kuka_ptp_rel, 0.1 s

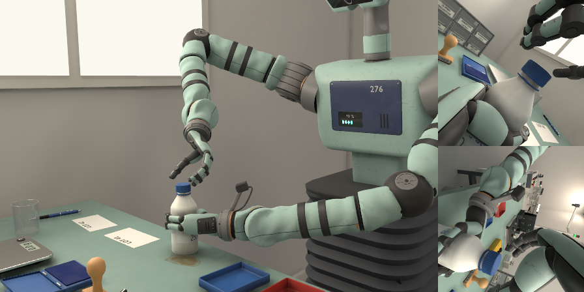R joints 118 74 -133 121 -30 -20 82, 533 -187 168, 77 -2 -63, 4 100 1, 58, tips 13 4 105, 20 75 105, 5 75 105. L joints 58 5 -63 57 -135 -9 -84, 531 -220 74, -12 -99 -6, -99 12 4, 18, tips 17 -21 101, 18 -54 100, 4 -48 100. Torso joints 230. Camera 1099 522 365, -68 -72 -14, -72 69 -2

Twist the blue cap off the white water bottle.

R: PTP_REL {A1 4.75, A2 -3.71, A3 -3.02, A4 0.21, A5 14.17, A6 -2.14, A7 -0.39}
R: GRIP(57.9)
L: PTP_REL {A1 -0.15, A2 0.19, A3 0.65, A4 0.88, A5 -0.28, A6 0.89, A7 -0.73}
L: GRIP(2.8)
SET_torso({t1 -2.3})
